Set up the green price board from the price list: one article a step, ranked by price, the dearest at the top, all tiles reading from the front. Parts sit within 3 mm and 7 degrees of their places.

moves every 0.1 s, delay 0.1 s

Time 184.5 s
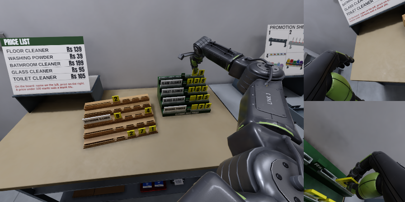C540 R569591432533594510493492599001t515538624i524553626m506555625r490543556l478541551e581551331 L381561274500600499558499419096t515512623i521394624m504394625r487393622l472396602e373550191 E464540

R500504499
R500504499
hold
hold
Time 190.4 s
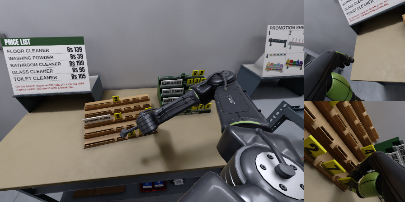C540 R500631350531594515475493596001t514538625i524553627m506555625r490540563l479539557e561562340 L381562274500600499558499419096t515512623i521394624m504394625r487393622l472396602e373551191 E464540

R502478503e505488499
R510474517500501500500t502511496i498494498r500500497e517485496
R519474532m500495498r500500497l500500498e530485490
R527472545500502500500
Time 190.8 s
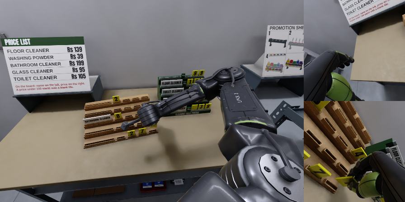C540 R503623355531594515475493597001t515540624i524555626m506555625r490540560l479540554e565558339 L381562274500600499558499419096t515512623i521394624m504394625r487393622l472396602e373551191 E464540

R533469551500502500500
R536467552500502500500r500501498l500501498
R537466551500502500500
R538464551501503500500
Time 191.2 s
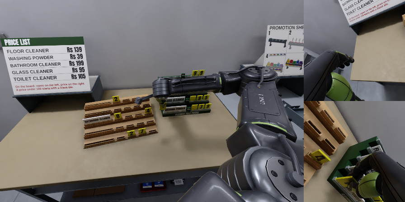C540 R516610376532594513478494597001t515540624i523555626m506555625r490541557l479540552e580554332 L381562274500600499558499419096t515512623i521394624m504394625r487393622l472396602e373551191 E464540

R538463549501503500500r499501499l500501499
R539464548500503500500
R541464547500503500500e507492494
R541465546501502500500t501510497r500502499
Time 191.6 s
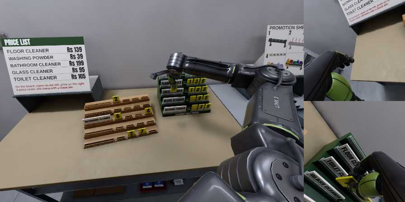C540 R531597395532594511482494598001t515540624i523555626m506555625r490542556l478541551e587552328 L381562274500600499558499419096t515512623i521394624m504394625r487393622l472396602e373551191 E464540

R539467545501502500500
R536474543501502500500
R531480540501502500500
R525489534501502499500
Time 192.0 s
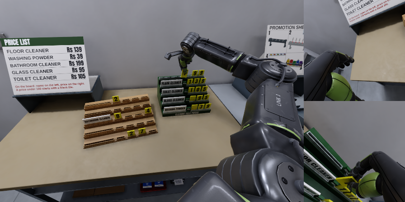C540 R549583417532594510486495599001t514539625i523555626m506555625r490543556l478542551e585549328 L381562274500600499558499419096t515512623i521394624m504394625r487393622l472396602e373551191 E464540

R520496529
R514504522
R510510516e489499506
R505512509
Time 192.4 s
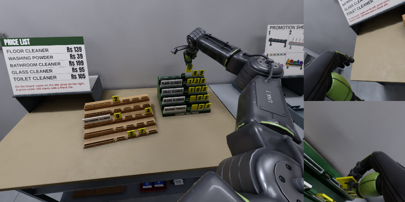C540 R557583429532594509487495599001t514539625i523555626m506555625r490543556l478542551e579548332 L381562274500600499558499419096t515512623i521394624m504394625r487393622l472396602e373551191 E464540

R502509503501501500500
R500506499
hold
hold
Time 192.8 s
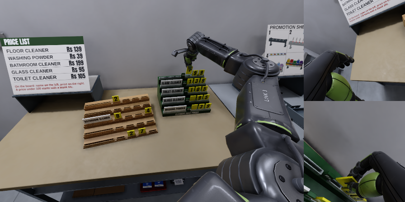C540 R559586431532594510488494599001t514539625i523555626m506555625r490543556l478542551e577548333 L381561274500600499558499419096t515512623i521394624m504394625r487393622l472396602e373550191 E464540

hold
hold
hold
R498498498
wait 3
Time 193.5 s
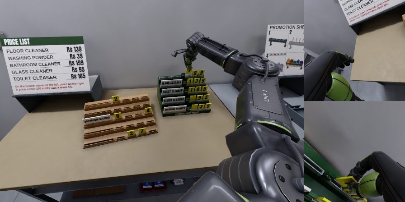C540 R558586431532594510488494599001t514539625i523555626m506555625r490543556l478542551e577548333 L381561274500600499558499419096t515512623i521394624m504394625r487393622l472396602e373550191 E464540

R499499497501500498500
R498501497501500495500
R499503497501500495500
R499504497
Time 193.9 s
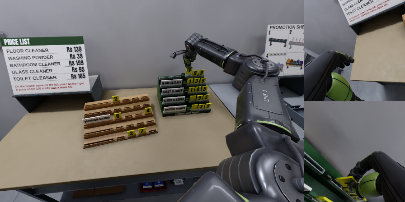C540 R558587430536593511488494599001t514539625i523555626m506555625r490543556l478542551e577548333 L381561274500600499558499419096t515512623i521394624m504394625r487393622l472396602e373550191 E464540

R500505498
R501505499
R500504499
R500504498
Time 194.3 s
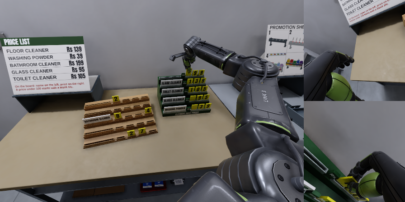C540 R558590430537592511488494599001t514539625i523555626m506555625r490543556l478542551e578549333 L381561274500600499558499419096t515512623i521394624m504394625r487393622l472396602e373550191 E464540

R500504498
R500504498
R500504499
R500503499
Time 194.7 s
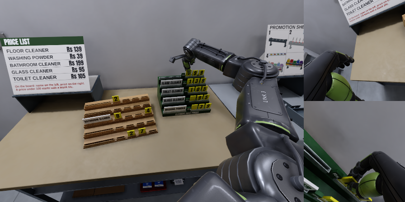C540 R558592430537592511488493599001t514539625i523555626m506555625r490543556l478542551e578550333 L381561274500600499558499419096t515512623i521394624m504394625r487393622l472396602e373550191 E464540

R500501498
hold
hold
hold
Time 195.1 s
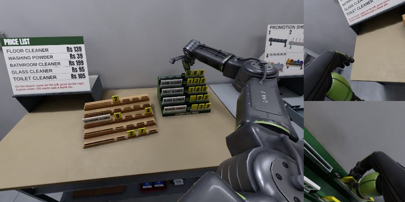C540 R558593430537592511488493599001t514539625i523555626m506555625r490543556l478542551e578550332 L381561274500600499558499419096t515512623i521394624m504394625r487393622l472396602e373550191 E464540

Rt500506498i500496499m500498499
Rt500501500i500499500m500499500
R500498498t500498500i500502500m500502500
R500496497t500496500i500504500m500504500
R500487497t500494499i500508500m500507499r500499502l500499501
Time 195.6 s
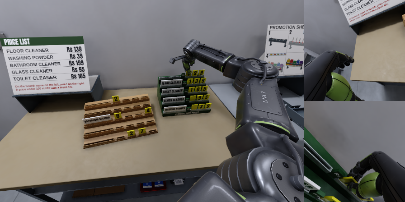C540 R558593430537592511488493599003t514538625i524556626m506556625r490543556l478542551e578550332 L381561274500600499558499419096t515512623i521394624m504394625r487393622l472396602e373550191 E464540

R496479496i500505500m500505500r500498504l500499503
R481481489t501497500i500502499m500502500r500496505l500498506
R463488479t501497500i500501499m500501500r500498506l501499505
R447496471m500501500r500500504l501499502e492492503
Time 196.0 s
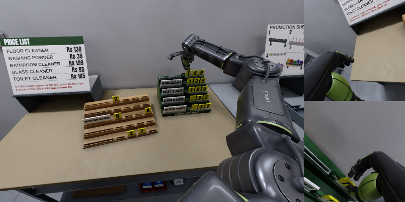C540 R555587428537592511488493599014t514533624i524561626m506562625r490541559l478540554e578549332 L381561274500600499558499419096t515512623i521394624m504394625r487393622l472396602e373550191 E464540

R439500467r500501503l501500502
R436503465500500501500r500500502l500500502
R435506464499499501500r500500502
R435507465499499502500r500500502l500500502e471496511
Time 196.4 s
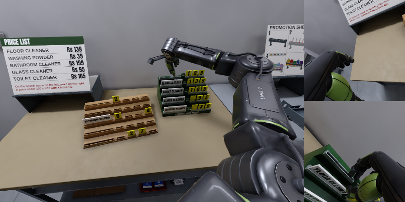C540 R527587413537592511487493599017t515531624i524562625m506563625r490540564l479539558e574546334 L381561274500600499558499419096t515512623i521394624m504394625r487393622l472396602e373550191 E464540

R436508466499499502500e466494511
R437510466499498503500e464496510
R435512465499498504500e461499509
R437512465499497504500e459502508
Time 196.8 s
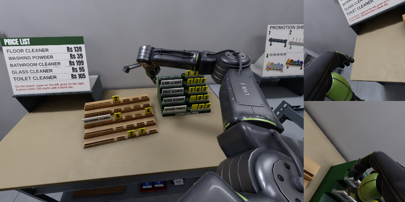C540 R499592399533594511485493599017t515531624i524562625m506563625r490541566l478539559e560545339 L381561274500600499558499419096t515512623i521394624m504394625r487393622l472396602e373550191 E464540

R438514465499497505500e458503506
R439516465499497506500e457505504
R440516465499496506500e457506501
R440517463499496506500
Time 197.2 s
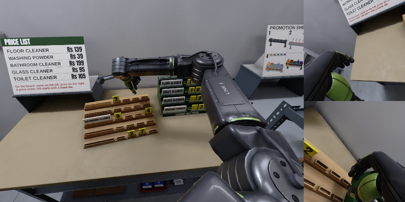C540 R472599384526596512481493598017t515531624i524562625m506563625r490541566l478539559e543546341 L381562274500600499558499419096t515512623i521394624m504394625r487393622l472396602e373551191 E464540

R442517463499497505500
R445515465499497504500
R450514467499497504500e455508490
R458513471499498504500
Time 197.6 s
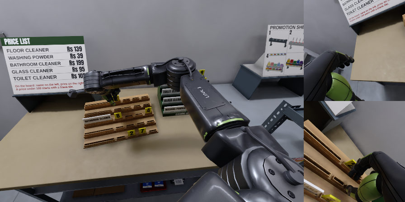C540 R450605371520597511478493597017t515531624i524562625m506563625r490541566l478539559e523550340 L381561274500600499558499419096t515512623i521394624m504394625r487393622l472396602e373550191 E464540

R464511475
R471509480500499502500
R477507484500499502500
R485506489
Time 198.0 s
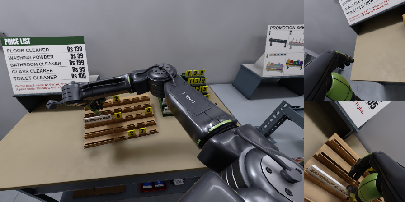C540 R433610360516598511476493597017t515531624i524562625m506563625r490541566l478539559e508554335 L381561274500600499558499419096t515512623i521394624m504394625r487393622l472396602e374550191 E464540

R492504493500499501500
R497501496
hold
R501499500
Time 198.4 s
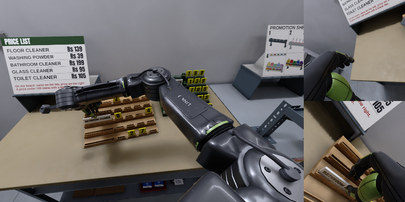C540 R428613357515598511475493597017t515531624i524562625m506563625r490541566l478539559e504555333 L381561274500600499558499419096t515512623i521394624m504394625r487393622l472396602e374550191 E464540

hold
R502500500
R503505501
R503510502499501501500
R503513502e499505500
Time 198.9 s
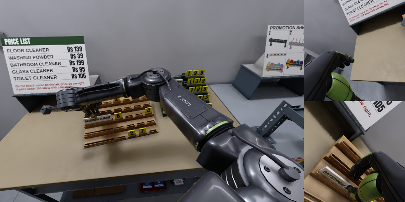C540 R428614357515598511475493597017t515531624i524562625m506563625r490541566l478539559e504556333 L381561274500600500558499419096t515512623i521394624m504394625r487393622l472396602e374550191 E464540

R502513501
R501511499
R501507499t500504500i500496500m500496500
R501502499
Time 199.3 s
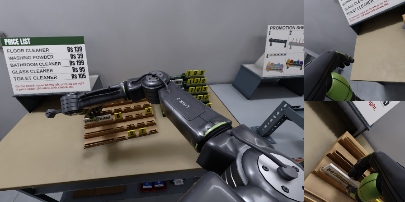C540 R428620357514598510476494597017t515531624i524562625m506563625r490541566l478539559e504559333 L381561274500600499558499419096t515512623i521394624m504394625r487393622l472396602e374550191 E464540

R502500500t500504500i500496500m500495500
Rt500504500i500496500m500495500
Rt500504500i500496500m500495500
Rt500504500i500495500m500495500
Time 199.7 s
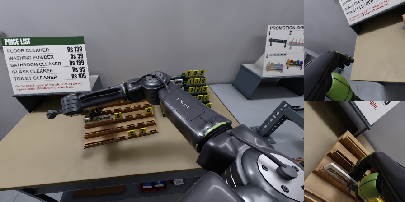C540 R429621357514598510476494597006t515536624i524557625m506556625r490541566l478539559e504559333 L381561274500600499558499419096t515512623i521394624m504394625r487393622l472396602e374550191 E464540

Rt500504500i500495500m500495500
Rt500499500i500495500m500501500
Rt500504498i499499499m500498498
Rt501509497i499498499m499497498r500500498l501500498
